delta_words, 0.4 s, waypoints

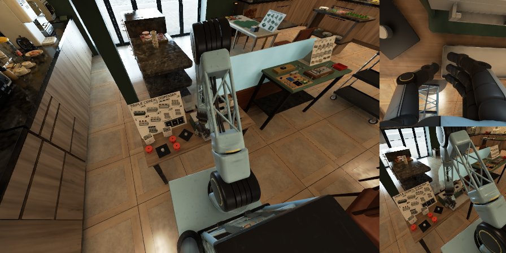R 107 893 579, 5 100 2, 91 -5 41, 15, tips 0 -21 176, 30 18 178, 0 18 178, -30 18 178. Base. Camera 937, 0 80 60, 100 0 0

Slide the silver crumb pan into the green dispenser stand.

R left 2 down 20 open 1t500500500i500500500m500500500r500500500
